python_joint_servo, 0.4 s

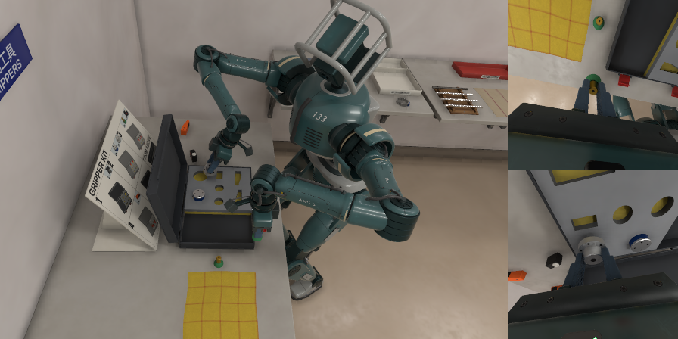R joints 101 30 -106 124 -110 87 118, 412 -106 82, 39 -15 -91, 37 93 0, 30. L joints 122 56 -115 111 107 -86 26, 419 256 163, 0 0 -100, -42 -91 0, 14. Torso joints 318. Base. Camera 762 738 999, -38 -60 -71, -89 45 9
right.servo_j([1.763, 0.521, -1.843, 2.163, -1.917, 1.522, 2.055])
right.gripper.move(0.030)
left.servo_j([2.125, 0.976, -2.001, 1.938, 1.865, -1.506, 0.452])
left.gripper.move(0.014)
torso.move(0.318)
base.move(0.000, 0.000, 0.000)

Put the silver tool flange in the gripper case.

right.servo_j([1.762, 0.530, -1.845, 2.143, -1.921, 1.512, 2.029])
right.gripper.move(0.023)
left.gripper.move(0.009)
